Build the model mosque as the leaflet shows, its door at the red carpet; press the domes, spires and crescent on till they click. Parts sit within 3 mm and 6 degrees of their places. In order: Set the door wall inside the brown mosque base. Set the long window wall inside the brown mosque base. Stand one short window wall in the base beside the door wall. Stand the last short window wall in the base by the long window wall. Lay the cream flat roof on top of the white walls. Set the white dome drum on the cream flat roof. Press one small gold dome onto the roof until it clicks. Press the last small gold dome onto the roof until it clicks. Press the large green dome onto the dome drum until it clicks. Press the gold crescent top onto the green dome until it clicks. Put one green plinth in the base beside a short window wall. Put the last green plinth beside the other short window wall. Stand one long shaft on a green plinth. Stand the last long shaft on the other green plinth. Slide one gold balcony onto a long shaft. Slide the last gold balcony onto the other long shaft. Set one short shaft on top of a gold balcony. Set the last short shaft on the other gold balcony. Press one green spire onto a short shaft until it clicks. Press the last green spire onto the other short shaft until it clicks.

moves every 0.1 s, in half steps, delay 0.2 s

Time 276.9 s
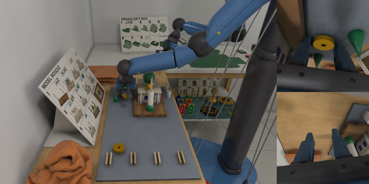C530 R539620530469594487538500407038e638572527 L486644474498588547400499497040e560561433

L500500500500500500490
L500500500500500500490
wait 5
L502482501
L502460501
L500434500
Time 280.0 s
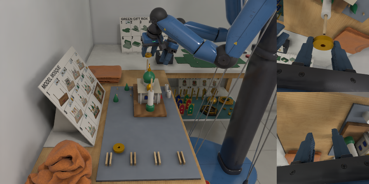C530 R539620530469594487538500407038e638572527 L514595497486588545404499471040e587573436

L498526499502498501500
L501522498
hold
L500502500
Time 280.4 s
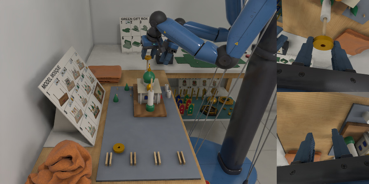C530 R539620530469594487538500407038e638572527 L513599497485588545404499471040e589574435

hold
hold
hold
L500518500
L500538500
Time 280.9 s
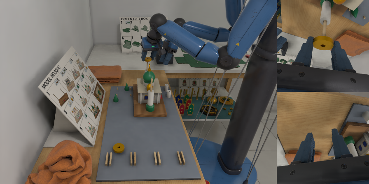C530 R539620530469594487538500407038e638572527 L514600497485588545404499470040e589574435

L500552500
L501554503
L500542500
L500524500500500500514
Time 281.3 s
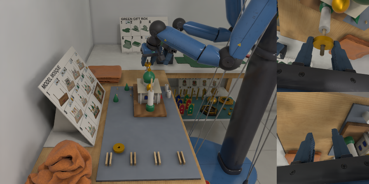C530 R539620529469594487538500407038e638572527 L514612497485588545404499470040e592575434

L500512500
hold
hold
L500502500
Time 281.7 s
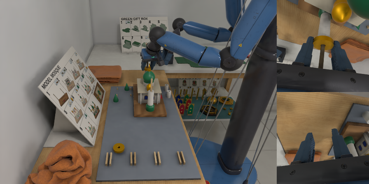C530 R540620529469594487538500407038e638572527 L514614497485588545404499470050e592575433

hold
hold
hold
L503482491
L505462479500500500505
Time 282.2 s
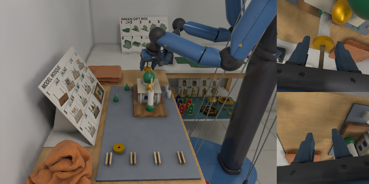C530 R539620530469594487538500407038e638572527 L514614497485588545404499470054e592575433

L506440464500498500500
L500428451498494499500
L476440435498484499500
L450460424498472499500
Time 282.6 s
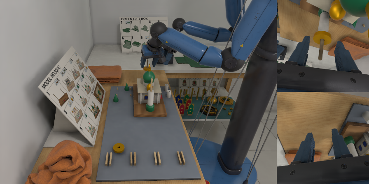C530 R539620530469594487538500407038e638572527 L514604491484588545405499469058e593575432

L436474419497466497500
L435478419497464497500
L435480419496464499500
L435480419496464499500
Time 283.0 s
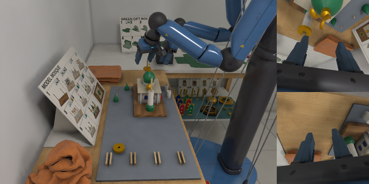C530 R539620530469594487538500407038e638572527 L502595472475589538415500447059e587574430

L437482418497464497500
L441484417497464497500
L450496416496464499500
L460508413496464499500
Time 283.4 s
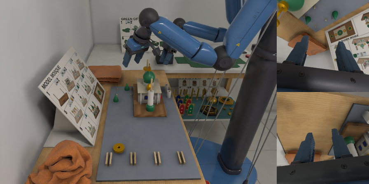C530 R539620530469594487538500407038e638572527 L489592456469590530431500428059e579571427

L469518409497464497500
L476526409497464497500
L485534406499464497500
L492540404499466497500
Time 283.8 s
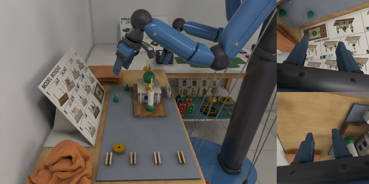C530 R539620530469594487538500407038e638572527 L480595434464592517456500410059e576570423

L498548406497466497500
L502552408499466497500
L506554407499466497500
L510554408499468497500
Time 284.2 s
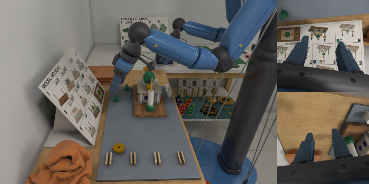C530 R539620529469594487538500407038e638572527 L479604415463593508478500403059e578571419

L510556408499468497500
L509558410499468497500
L508560414499468497500
L507564422499472497500
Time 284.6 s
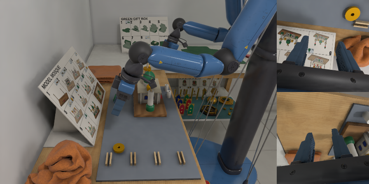C530 R539620530469594487538500407038e638572527 L481617395464593499503500400059e579571414

L505570449499482497500
L501570477500492500500
L500552494
L503532499
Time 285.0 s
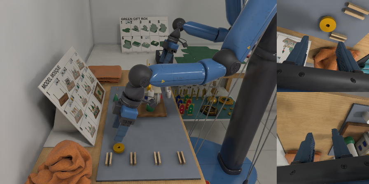C530 R539620529469594487538500407038e638572527 L482634380467594493520500402059e577570411

L502516501
L501506503498498499500
hold
L500498500500500500500
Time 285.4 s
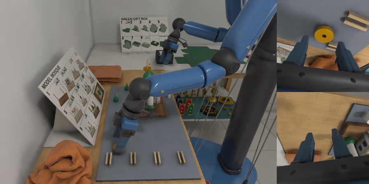C530 R539620530469594487538500407038e638572527 L483638380467594493521500402059e577570411

hold
L500502500
L498514499
L498526499
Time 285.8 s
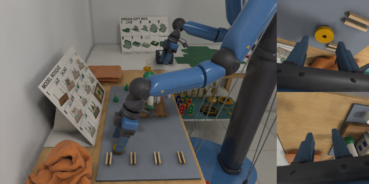C530 R539620529469594487538500407038e638572527 L482638380467594492521499402059e577570411

L499526497
L499520497500502500460
L500512500500502500460
L502504501500500500460
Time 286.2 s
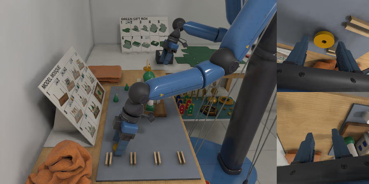C530 R539620530469594487538500407038e638572527 L482643380467594492521499402059e575569410

L502500501500498500460
L502500501500500500460
hold
L500500500
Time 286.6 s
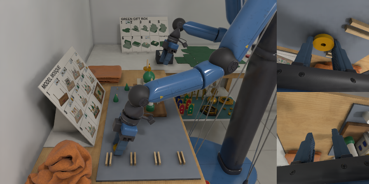C530 R539620530469594487538500407038e638572527 L482644380467594493520499402041e575569410

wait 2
L500480500
L503458505
L514436526500502500500
L528424549500504500500
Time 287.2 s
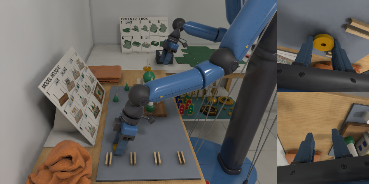C530 R539620529469594487538500407038e638572527 L482641380467594493520499402041e576569411

L537426565500506500500
L540434575500506500500
L541440579500506500500
L541442579501508498500
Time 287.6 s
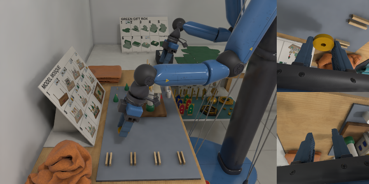C530 R540620530469594487538500407038e638572527 L490624393466594493517499401041e587574417

L543442580501508498500
L543442580503506499500
L543440580503506499500
L543438578500508500500
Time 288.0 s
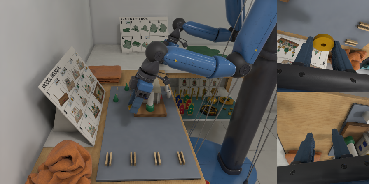C530 R539620529469594487538500407038e638572527 L499611411466594495512499401041e596576422

L541438579500508500500
L539438579501508498500
L536444573501506498500
L533452564503506499500
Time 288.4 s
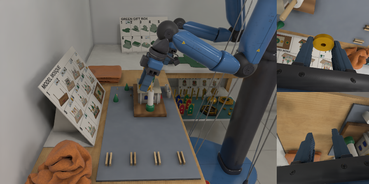C530 R540620530469594487538500407038e638572527 L508597428466594497506499400041e600577424

L525472546
L516494529
L508512515500502500500
L503520505
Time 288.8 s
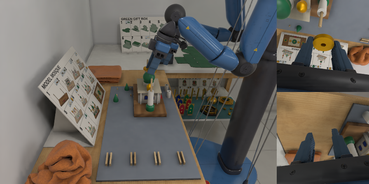C530 R539620530469594487538500407038e638572527 L514591438466594498504500400041e601577425

L499516502
hold
L500500500
hold
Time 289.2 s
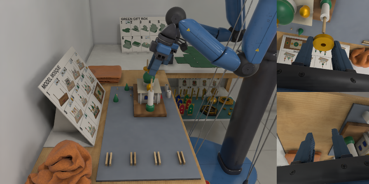C530 R539620529469594487538500407038e638572527 L514594439466594498503499400041e603577425

L500502500
L499516502
L499532502
L499532502
L502524501
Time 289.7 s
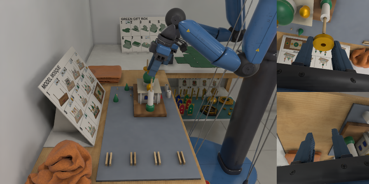C530 R539620530469594487538500407038e638572527 L514597439466594498503499400041e605577425

L502512501
hold
hold
L500518500
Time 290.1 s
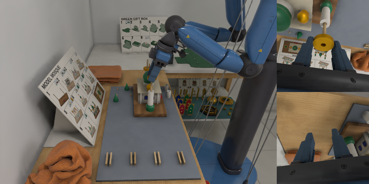C530 R539620529469594487538500407038e638572527 L514601439466594498503499400041e606577424

L502538501
L502550501
L502552501
L502540501
